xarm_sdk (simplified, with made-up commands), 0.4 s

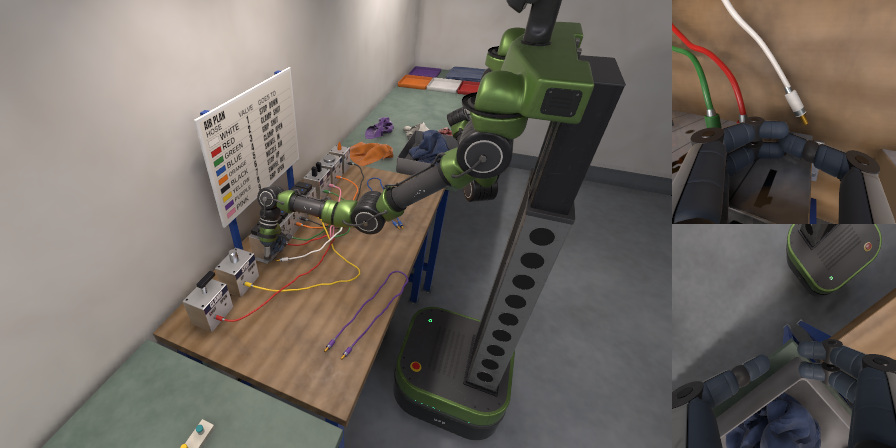R 162 -522 102, -14 10 -99, 57 82 0, 27, tips 0 -22 129, 12 21 131, -12 21 130. L 697 259 35, -1 -26 -97, 4 96 -26, 0, tips 0 4 124, 12 -5 126, -12 -5 126. Base. Camera 56 1094 969, 34 -71 -62, -91 -41 -3
right.set_servo_cartesian([161.7, -522.2, 102.3, 179.8, -9.8, 145.1])
right.set_gripper_position(179)
right.move_thumb(0.0, -22.2, 129.4)
right.move_index(11.5, 21.4, 130.9)
right.move_middle(-11.5, 21.3, 130.3)
left.set_servo_cartesian([696.6, 258.9, 35.1, -165.0, 0.4, 177.5])
left.set_gripper_position(0)
left.move_thumb(0.0, 4.2, 124.2)
left.move_index(11.5, -4.7, 125.5)
left.move_middle(-11.5, -5.4, 126.3)
base.move(0.0, 0.0, 0.0)

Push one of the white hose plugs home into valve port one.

right.set_servo_cartesian([161.3, -522.3, 102.3, 179.8, -9.7, 145.1])
right.set_gripper_position(184)
right.move_thumb(0.0, -22.4, 129.1)
right.move_index(11.5, 21.3, 131.0)
right.move_middle(-11.5, 21.6, 130.4)
left.set_servo_cartesian([696.1, 258.8, 35.8, -165.0, 0.8, 177.3])
left.move_thumb(0.0, -2.4, 120.4)
left.move_index(11.5, 2.0, 125.3)
left.move_middle(-11.5, 1.0, 125.2)
base.move(0.2, 0.0, 0.0)
